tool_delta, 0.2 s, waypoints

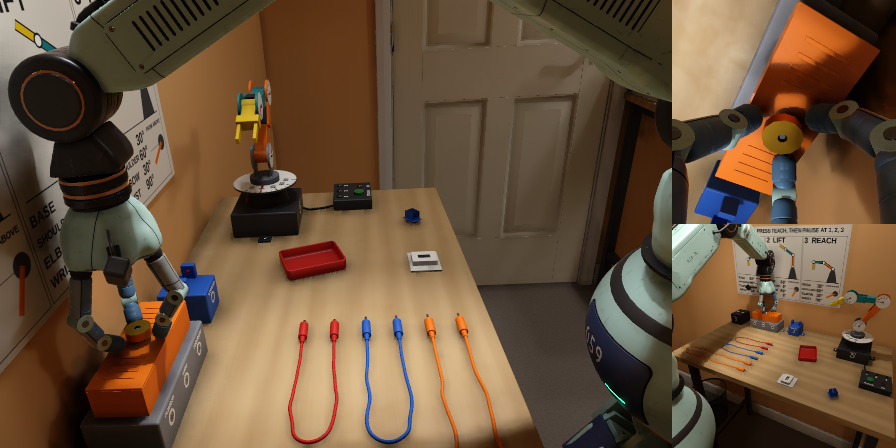R -236 328 453, 0 100 0, -100 0 6, 35, tips 0 -25 146, 22 13 146, -22 13 147. Base. Camera 433, -3 43 90, 100 6 0

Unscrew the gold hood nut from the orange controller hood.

R500500500500500545501t500500500i500500500m500500500 B500500500
